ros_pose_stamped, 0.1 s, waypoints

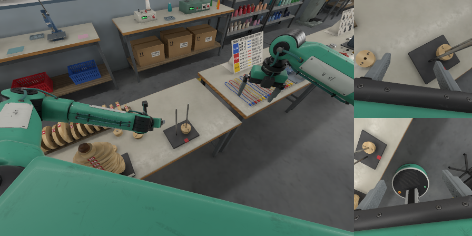R 611 -209 1234, 0 1 -100, -9 -100 -1, 110. L 556 240 989, 63 -1 -77, 6 -100 6, 85. Base. Camera 129 16 1637, 59 13 -80, 22 -98 0
right_pose: {position: {x: 0.6109, y: -0.2095, z: 1.2337}, orientation: {x: -0.999, y: 0.043, z: 0.002, w: 0.003}}
right_gripper: {position: 0.1100}
left_pose: {position: {x: 0.5560, y: 0.2395, z: 0.9894}, orientation: {x: 0.941, y: 0.039, z: 0.335, w: 0.018}}
left_gripper: {position: 0.0846}
base: {forward: 0.0000, left: 0.0000, turn_left: 0.000}

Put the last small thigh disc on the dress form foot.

right_pose: {position: {x: 0.6108, y: -0.2092, z: 1.2338}, orientation: {x: -0.999, y: 0.040, z: 0.004, w: 0.000}}
left_pose: {position: {x: 0.5577, y: 0.2693, z: 0.9992}, orientation: {x: 0.941, y: 0.007, z: 0.335, w: 0.038}}
base: {forward: 0.0000, left: -0.0001, turn_left: 0.000}
